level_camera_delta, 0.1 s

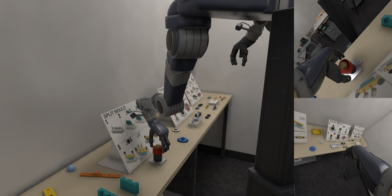R 468 95 1155, 0 100 0, -28 0 96, 52, tips 15 13 124, 24 80 126, 6 80 125, -10 40 66, -21 39 59. L 53 503 1034, 0 100 0, -71 0 70, 68, tips 15 -5 125, 23 -88 125, 7 -88 125, -10 -40 66, -21 -39 60. Base. Camera 580, 0 23 97, 100 0 0

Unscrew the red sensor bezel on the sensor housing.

R500500499500500500499t500500500i500500500m500500500r500500500l500500500 L500503499500504501501t500500500i500500500m500500500r500501500l500500500 B500500500
